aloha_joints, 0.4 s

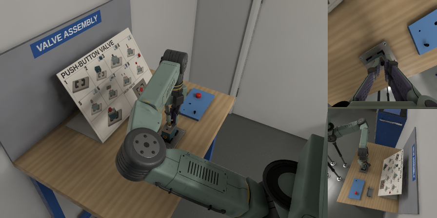R joints -25 110 82 104 69 92 -49, 633 -242 944, 0 0 -100, -54 -84 0, 10. Torso joints 616. Base. Camera 340 411 1628, 33 -67 -67, -88 -47 3
[-0.428, 1.928, 1.439, 1.818, 1.197, 1.606, -0.855, 0.08, 0.616, 0.000, 0.000, 0.000]

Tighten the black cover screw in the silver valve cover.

[-0.412, 1.841, 1.373, 1.827, 1.261, 1.684, -0.185, 0.00, 0.616, 0.000, 0.000, 0.000]
